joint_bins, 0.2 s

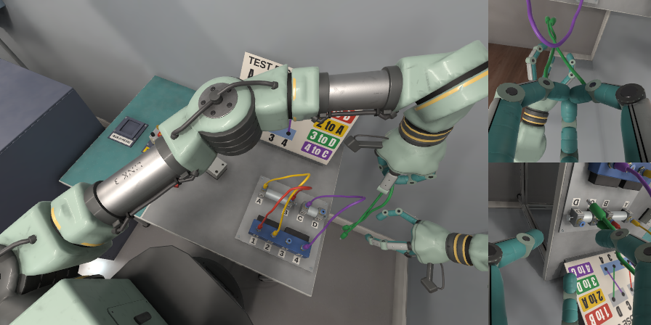R joints 83 47 -74 74 -102 102 85, 578 -251 188, 0 51 -86, 1 86 51, 65, tips 0 -41 147, 35 20 146, -34 20 146. L joints 110 -8 -81 45 -109 107 79, 580 -146 374, 12 -32 -94, 56 80 -20, 2, tips 0 8 134, 9 -3 135, -8 -5 135. Torso joints 383. Base. Camera 223 -6 765, 41 25 -88, 65 -76 9

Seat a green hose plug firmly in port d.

128 128 128 128 128 128 128 116 128 128 128 128 128 128 128 128 128 128 126 128 124 126 130 151 0 128 128 128 128 128 128 128 128 128 128 128 128 128
